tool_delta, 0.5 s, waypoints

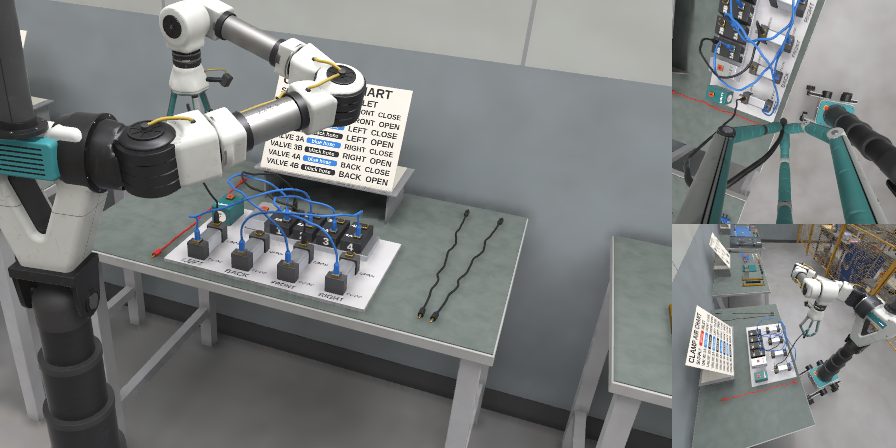R -293 599 1408, 1 100 9, -50 8 -86, 3, tips 0 -10 200, 5 4 198, -5 5 199. Base. Camera 1803, 2 48 87, 100 -5 0

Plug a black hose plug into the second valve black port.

R503496494500500496497t500507498i494496498m506495497 B500500500
